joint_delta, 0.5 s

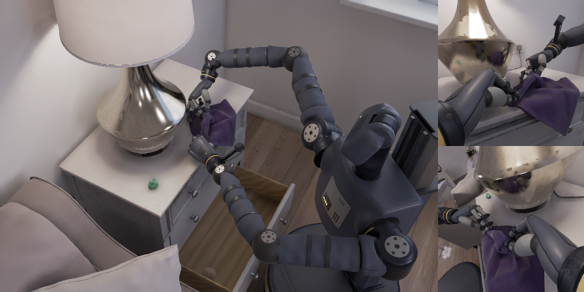R joints 35 106 -52 76 -17 74 156, 383 -536 777, -12 76 -63, 99 6 -11, 0, tips 18 43 123, 26 52 126, 6 45 124, -13 103 121, -22 42 51. L joints 84 -21 -98 65 20 -9 105, 420 -428 759, -20 -75 -63, -60 60 -52, 0, tips 14 -42 126, 25 -48 125, 6 -52 127, -10 -43 56, -22 -42 51. Torso joints 392. Camera 692 661 2007, -19 -63 -75, -96 28 1

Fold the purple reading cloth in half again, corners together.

R497499507496495505508500t502529484i492481491m499488492r498498502l500500500 L499499499498500501499500t506461481i492517491m498522487r499500500l501501500
